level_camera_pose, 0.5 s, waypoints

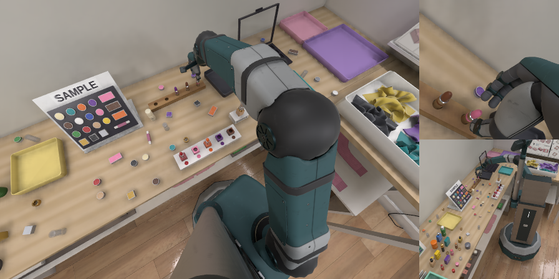R -60 509 506, 0 100 -1, -36 1 93, 30, tips 15 25 124, 21 70 125, 4 69 125. Base. Head 52 69. Camera 606, 0 93 36, 100 0 0
R485627377500600499464501593030t500500500i500500500m500500500 B500500500 E500500

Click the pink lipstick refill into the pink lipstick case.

R485638379500600500464500593028t500500499i500499501
